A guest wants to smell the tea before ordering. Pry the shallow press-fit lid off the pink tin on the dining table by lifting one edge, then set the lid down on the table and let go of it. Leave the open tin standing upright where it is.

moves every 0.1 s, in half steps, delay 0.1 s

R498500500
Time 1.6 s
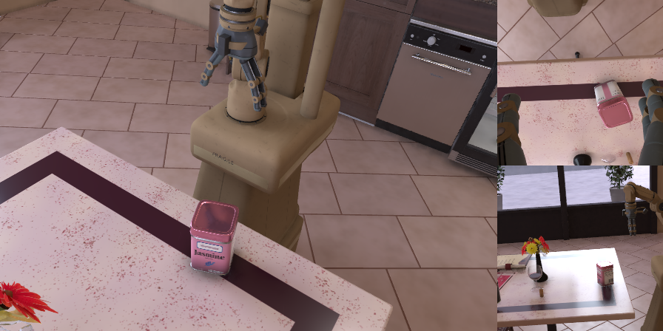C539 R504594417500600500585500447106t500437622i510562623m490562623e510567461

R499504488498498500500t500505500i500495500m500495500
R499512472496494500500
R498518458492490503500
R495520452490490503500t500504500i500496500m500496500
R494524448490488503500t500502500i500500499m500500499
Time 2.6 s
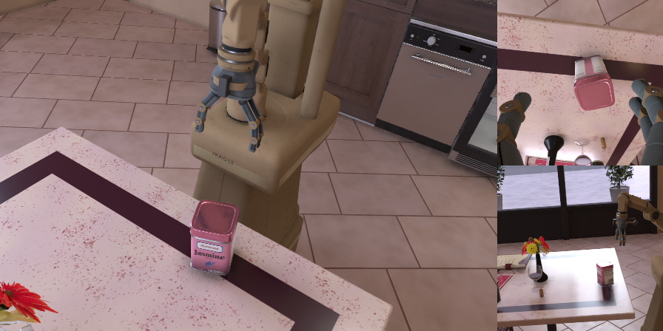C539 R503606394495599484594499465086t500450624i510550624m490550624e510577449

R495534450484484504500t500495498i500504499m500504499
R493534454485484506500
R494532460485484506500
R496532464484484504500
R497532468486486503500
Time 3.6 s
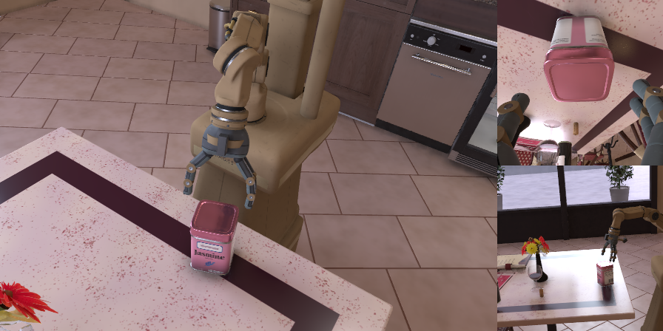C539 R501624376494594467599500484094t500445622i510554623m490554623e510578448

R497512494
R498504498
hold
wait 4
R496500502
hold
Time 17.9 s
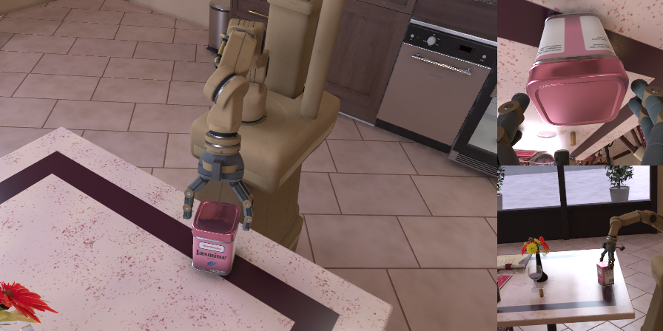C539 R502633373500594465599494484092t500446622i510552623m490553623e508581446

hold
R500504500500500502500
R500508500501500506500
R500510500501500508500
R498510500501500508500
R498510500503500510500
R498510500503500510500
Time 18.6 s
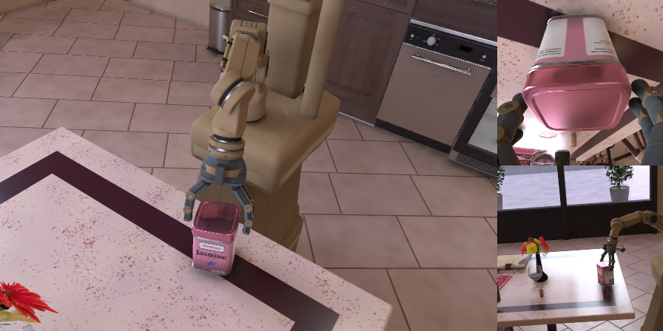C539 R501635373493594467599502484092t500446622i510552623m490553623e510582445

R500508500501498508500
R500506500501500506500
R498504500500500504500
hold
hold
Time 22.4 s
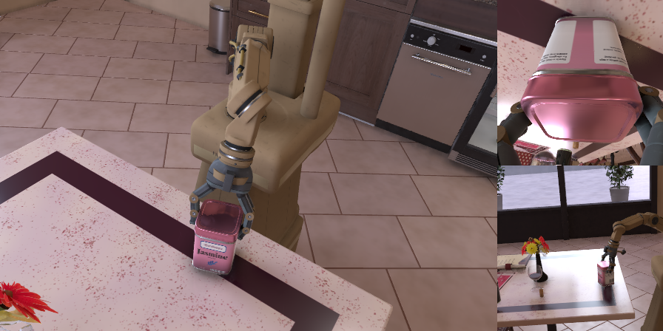C539 R502637372484593468598511485071t500457622i510543623m490542623e512583444

hold
R492510499
R492510499
R490510501
hold
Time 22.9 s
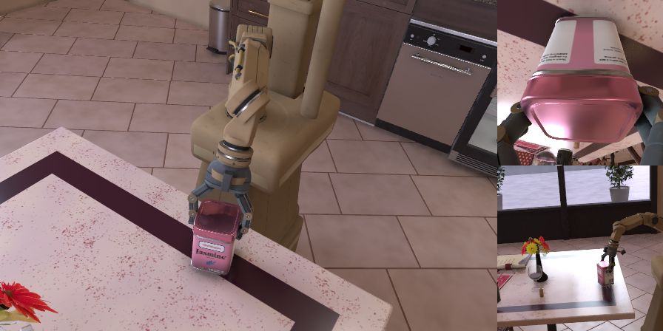C539 R501637373484593468598511485071t500458622i510543622m490542623e512583444

R492510501
hold
hold
R494508499
hold
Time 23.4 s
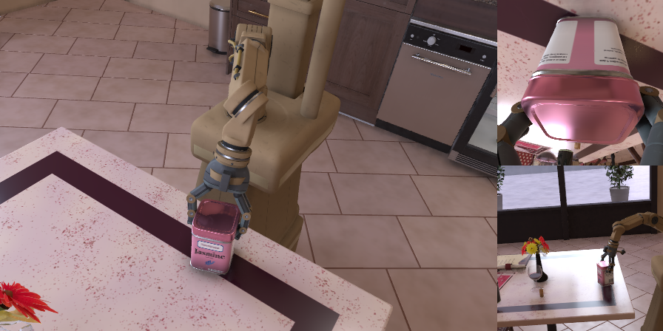C539 R501637373484593468598511484070t500458622i510543623m490542623e512583444

hold
R494506501t500522498i500477499m500478499
R496504500t500507500i500492500m500492500
R496502500t500499500i500501500m500501500
R496500500t500499500i500501500m500501500
R498496500500500502500t500499500i500501500m500501500
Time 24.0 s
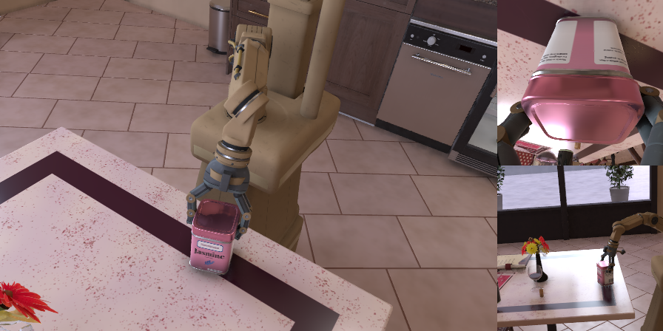C539 R500637373483593468598512485074t500456622i510545622m490544622e512583444

R500494500500500498500t500498500i500501500m500501500
R500492500500500496500t500495500i500505500m500505500
R498490500499500494500t500492500i500507500m500508500
R498488502499500492500t500492500i500505500m500506500
R498488502497500492500
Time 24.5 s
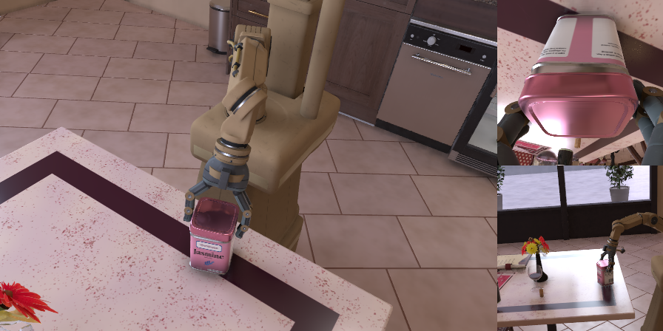C539 R500635373486594468598509484086t500449622i510550623m490550623e511582444

R498486502497500490500t500499501i500500501
R498486502499500490500t500501501m500500501
R498488502499500492500
R498492502499500494500
R498496502500500496500t500501500
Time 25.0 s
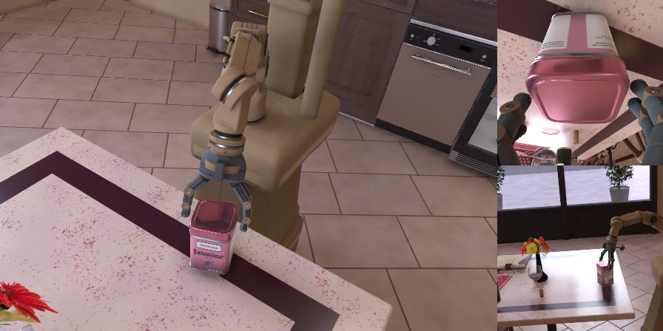C539 R501632373494594466599501485090t500447622i510551623m490552623e509581445

hold
hold
Rt500504500i500496500m500496500
R500502500t500504500
Rt500504500
Rt500501500i500496500m500496500
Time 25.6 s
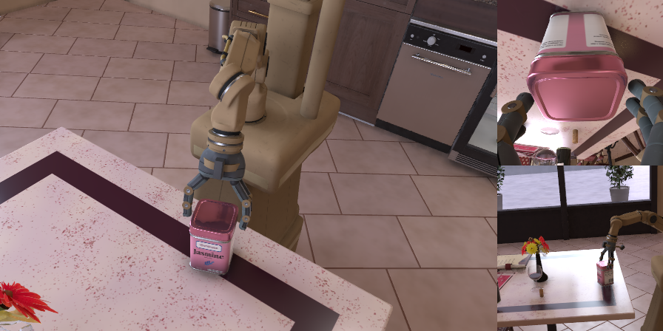C539 R501632373495594466599500485083t500450622i510548623m490549623e509582445

R498500502t500498500i500496500m500496500
Ri500496500m500496500
Ri500496500m500496500
Ri500496500m500496500
Ri500496500m500496500
Ri500501500m500501500
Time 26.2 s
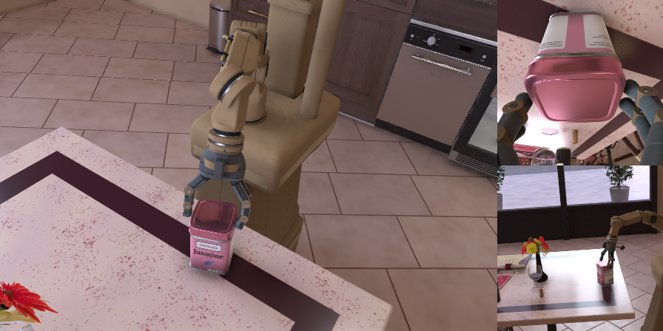C539 R501632373495594466599500485080t500448622i510543623m490543623e509581445

Rt500508500i500497500m500497500
Rt500515500i500492500m500492500
Rt500518500i500488500m500488500
Ri500487500m500488500
Rt500516501i500485500m500486500
R498498500t500516500
R498496500500500502500
R498494500500500504500
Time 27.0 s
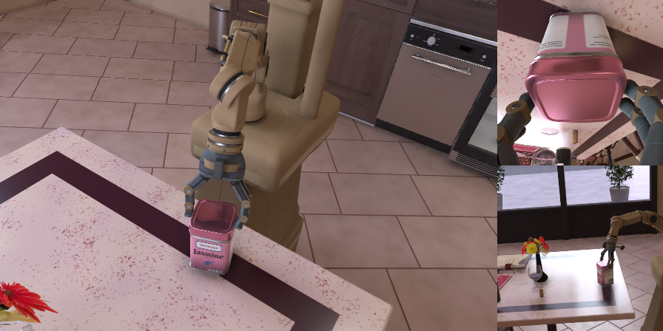C539 R501632373495594466599500484076t500452622i510543623m490542623e509581445

R500492500500500504500
R500492500500500504500
R498492500500500504500
R498492500
R498494502500500502500
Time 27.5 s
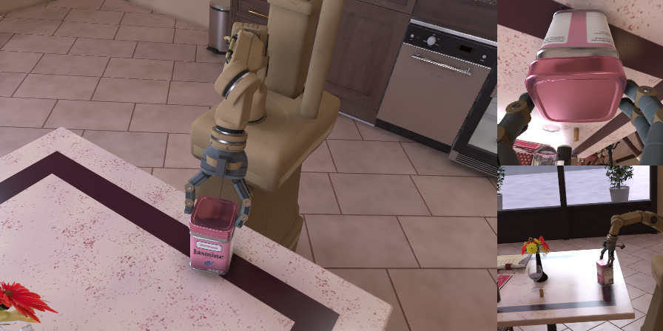C539 R501629373491594467599504484076t500452622i510543623m490543623e510582445

hold
hold
hold
R498490500
R498482500
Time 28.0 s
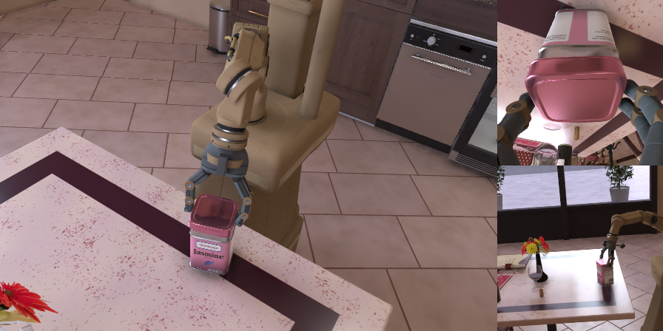C539 R501628373490594467599505484076t500452622i510543623m490543623e510582445

R498482502
R498482502
R494482503
R486484503500500498500
R478486504500500496500
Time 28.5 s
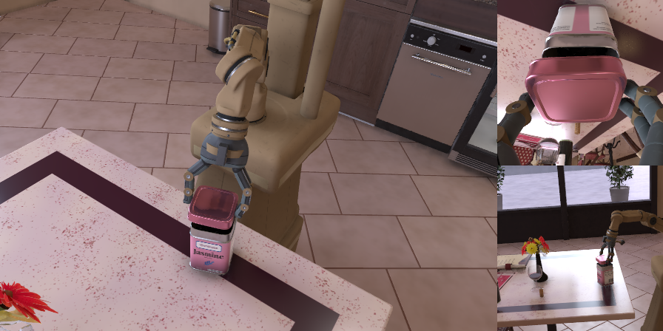C539 R499623373491594467599504484076t500452622i510543623m490542623e510584444

R469490507500500496500
R461496512500500496500
R453498515
R447498516500500498500
R443502514500500496500
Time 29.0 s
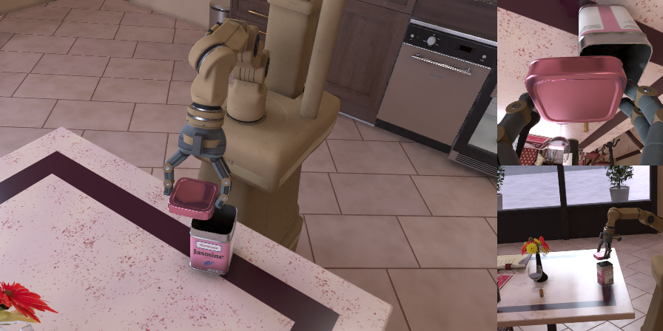C539 R489622376494594466599501485076t500452622i510543623m490542623e504582446

R441506516
R441512516
R445520514
R449528513
R457534513
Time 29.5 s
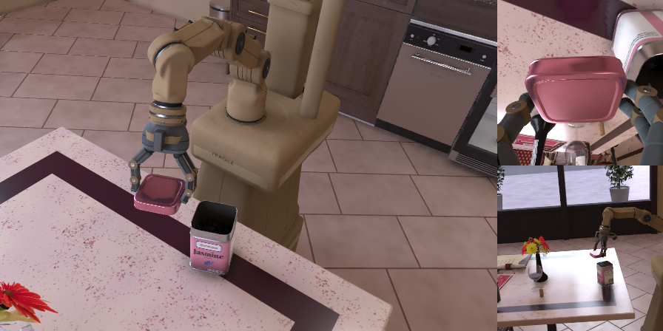C539 R473627380495594466599499485076t500452622i510543623m490542623e496582448

R465542512
R475550509
R482556504
R490558501
R496556502
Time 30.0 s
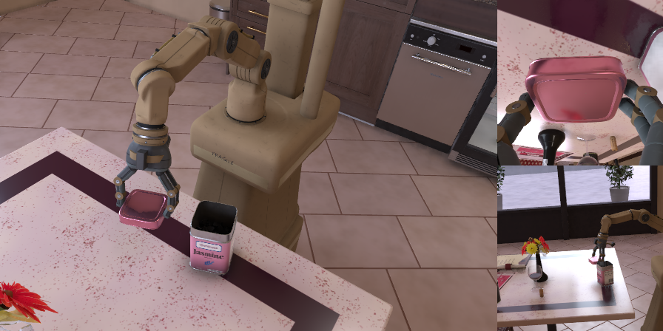C539 R468642382495594466599500485076t500452622i510543623m490542623e494583449

R498552502
R500546500
R500540500
R498532500
R498524502
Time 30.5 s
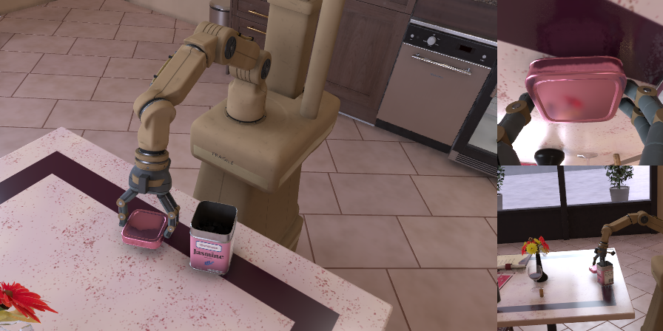C539 R468653382495594466599500485076t500452622i510543623m490542623e493585447

R498516502
R498508502
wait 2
R498500500
R498502500
R498504500
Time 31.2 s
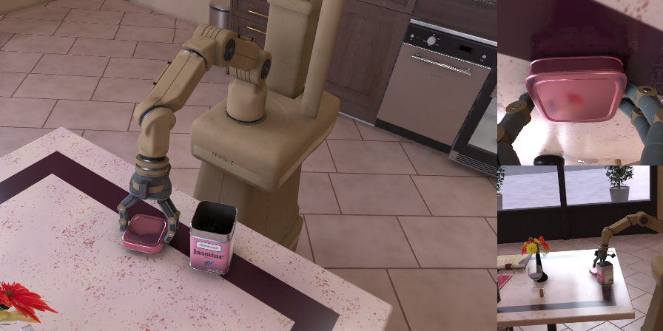C539 R468655382495594466599500485076t500452622i510543623m490542623e493586447

R500504502
R500504502
hold
R500502500
R500502500
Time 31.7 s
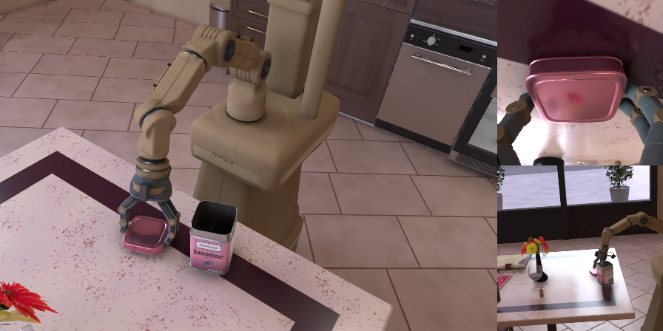C539 R468656382495594466599500485076t500452622i510543623m490542623e493586447

hold
R498502500
hold
R498500500
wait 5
Rt500514501i500489500m500489500
Rt500505500i500496500m500496500
Rt500499500i500501500m500501500
Rt500499500
Rt500499500i500502500m500502500
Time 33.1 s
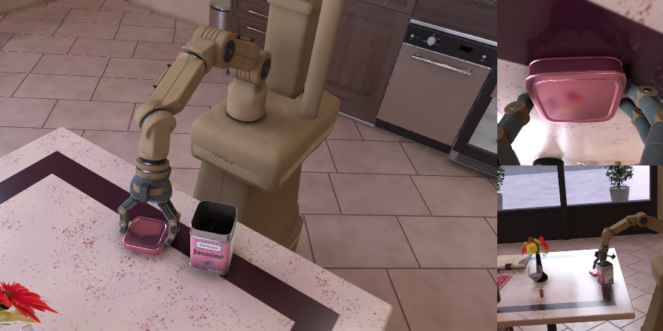C539 R468657382495594466599500485080t500450622i510544623m490544623e493586447

Rt500498500i500503500m500502500
Rt500496500i500506500m500506500
Rt500494500i500509500m500508500
Rt500497500i500509500
Ri500504500
Rt500502501
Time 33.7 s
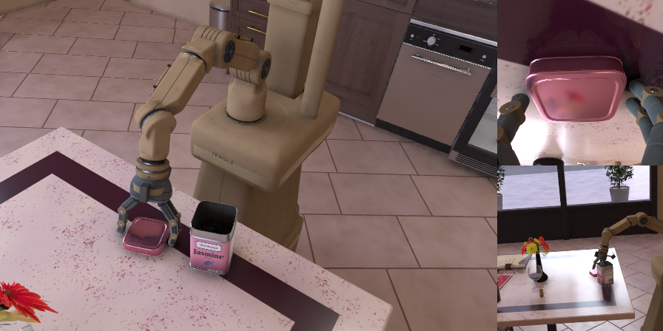C539 R468657382495594466599500485093t500445622i510553623m490552623e493586447

hold
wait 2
R499484506t500497500i500502500m500503500
R499470512t500492500i500508500m500509500
R502462516t500492500i500509500m500510500
R502456518t500493500
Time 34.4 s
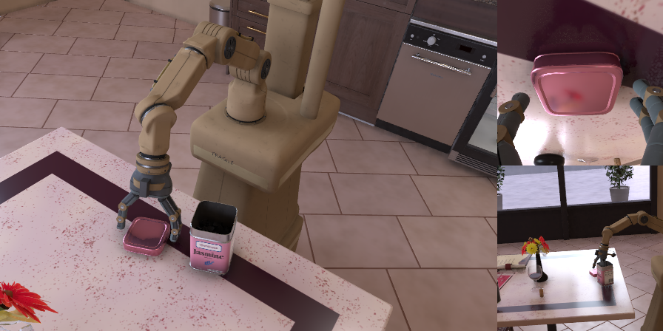C539 R468651384495594466599500485106t500440623i510560623m490560623e494582449

R500450522
R499446526
R499444530
R501442530
R501440530
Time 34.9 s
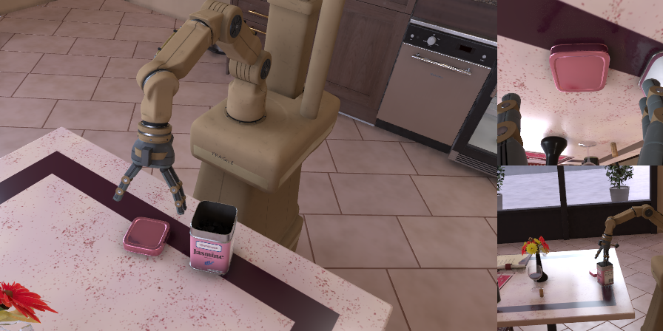C539 R469636391495594466599500485106t500436623i510562623m490563623e496573457

R499438530
R499442532
R501446532
R501450532
R499454530
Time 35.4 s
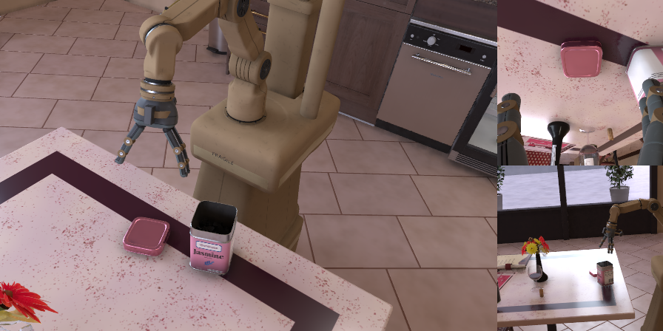C539 R469620399495594466599500485106t500436623i510562623m490563623e499567465

R497458528
R496466523
R497480512
R498494504
hold
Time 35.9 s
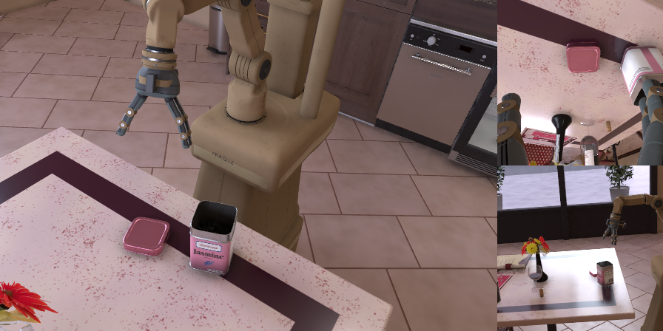C539 R469613404495594466599500485106t500436623i510562623m490563623e500565469

hold
hold
hold
hold
hold
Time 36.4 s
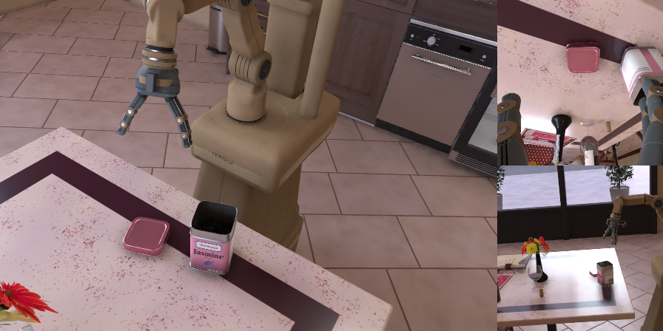C539 R469613404495594466599500485106t500436623i510562623m490563623e500565468

hold
hold
hold
hold
hold
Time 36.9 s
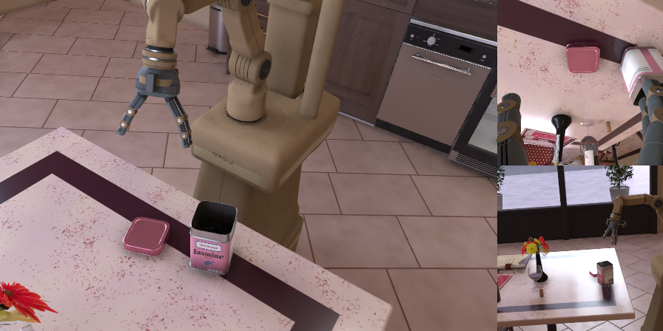C539 R469613404495594466599500485106t500436623i510562623m490563623e500565468

done
